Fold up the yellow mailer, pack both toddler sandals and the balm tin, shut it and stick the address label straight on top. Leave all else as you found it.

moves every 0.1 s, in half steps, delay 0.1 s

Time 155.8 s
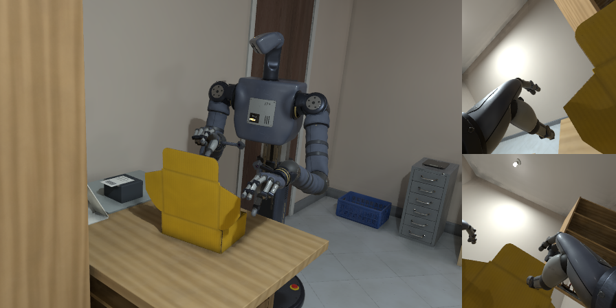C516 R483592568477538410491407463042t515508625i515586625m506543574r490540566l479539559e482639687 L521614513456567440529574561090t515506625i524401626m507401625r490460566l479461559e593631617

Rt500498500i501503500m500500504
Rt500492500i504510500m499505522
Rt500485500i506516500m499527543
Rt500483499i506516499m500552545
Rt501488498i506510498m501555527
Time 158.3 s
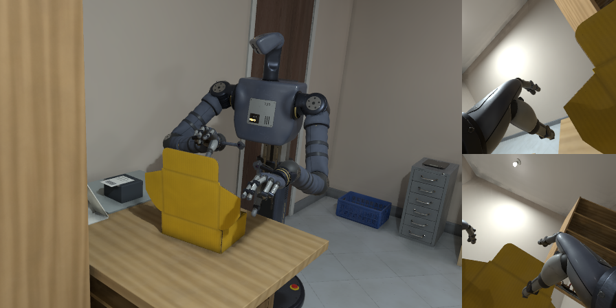C516 R483592568477538410491407463096t515488623i524602625m506606626r490540566l479539559e444617679 L521614513456567440529574561090t515506625i524401626m507401625r490460566l479461559e593631617

R485506475t500505501i500497500m500495500e496490492
R468512453i500497500e499486484
R461514440500498500500t500505501e503486482
R462516442t500504501i500506499m500501500e505488480
R472526457t500510502i500504499m500497500r500500499l500501499
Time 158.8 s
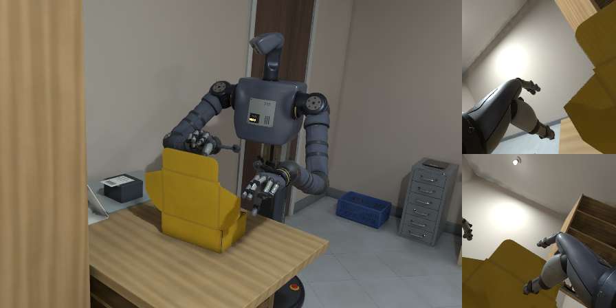C516 R478594559478538410491407463091t515493624i523596627m506602626r490540566l479539559e445615676 L521614513456567440529574561090t515506625i524401626m507401625r490460566l479461559e593631617

R485534475498500500500t500502501i500504499m500500499r500500501l500501500
R496524494492500502500t500507501i500499500m500496500r500500499l500500499
R506512508484500503500t500495499m500499500r500500501l500500501 L498498502
R513508519478500505500t500501500i500499500m500497500r500500499 L488500505498500500500
R517514523474500507500t500506501i500497501m500495500r500501498l500500498 L476500511
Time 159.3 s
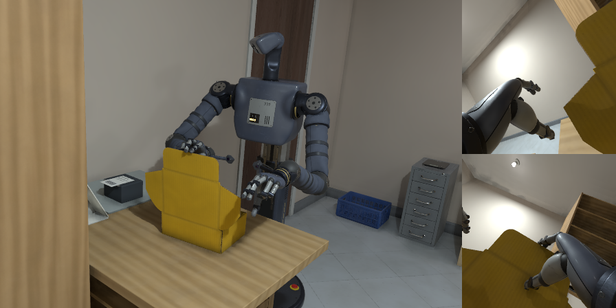C516 R474599553478534408492406467085t515500626i524601626m506600625r490540566l479539559e448617676 L521614513456567440529574561090t515506625i524401626m507401625r490460566l479461559e593631617

R519522525472500509500t500512502i500495502m500493501r500500497l501500497 L471502513498500502500
R519526525474500507500t500495499i500497500m500501500r500500501l500500501 L474500511496502502500
R513522515486500503500i500497500l500500502 L484502505
Ri500496500m500499500 L494502500500500500500
Ri500495499m500496500 L498502498
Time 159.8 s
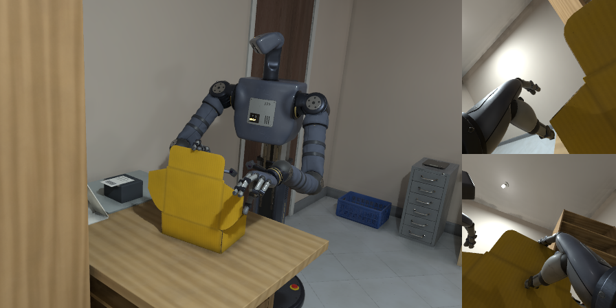C516 R478602559476508403498400492090t515498626i524604625m506603625r490540565l479539559e452623678 L515614516455565438529576558090t515506625i524401626m507401625r490460566l479461559e588632619

R500512498502500500500
Rm500495500
Ri500493500m500495500
Ri499492502m500495501
R500510500i499491502m500495501
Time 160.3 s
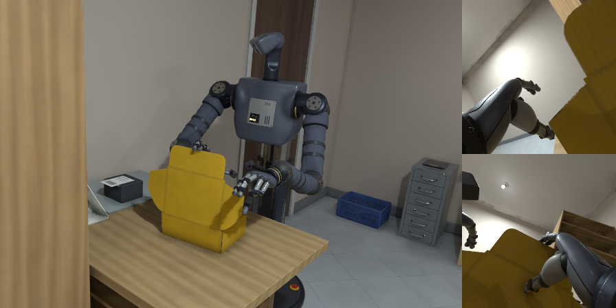C516 R479602559476508403498400492094t515494625i524605622m506601625r490540566l478539559e452623678 L515614516455565439529576559090t515506625i524401626m507401625r490460566l479461559e588632619

R502516498502502500500i499490503m500495501
R502522498i499488503
R502526498500500500500m501494501
R502530500i499485504
R502532502502500500500i499484505m501492501
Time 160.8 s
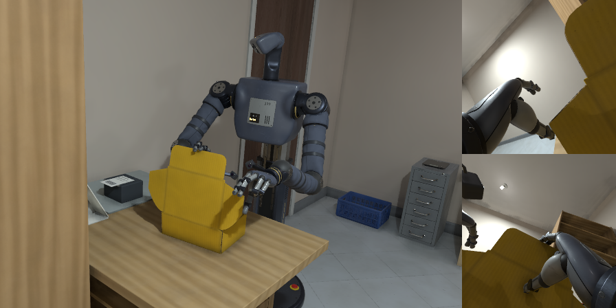C516 R479603560476506403498400495095t515494625i524607622m506603625r490540566l478539559e453623678 L515614516455565438529576559090t515506625i524401626m507401625r490460566l479461559e588632619

R500532500i499481505m500490500
Ri499478506
Ri499475506m500487501
R496526494i499473506m500487501
Ri498472505m501486501
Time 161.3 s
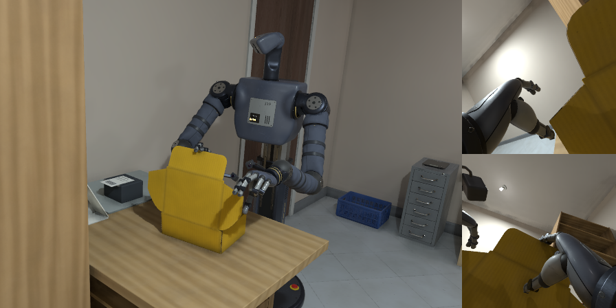C516 R480604561476505403498400496095t515494625i524607624m506602625r490540566l478539559e453624679 L515614517455565438529576559090t515506625i524401626m507401625r490460566l479461559e588632619

Ri498475503
Rm500497500
Ri499491500m500506500
Ri500496500m499509500
Ri500499500
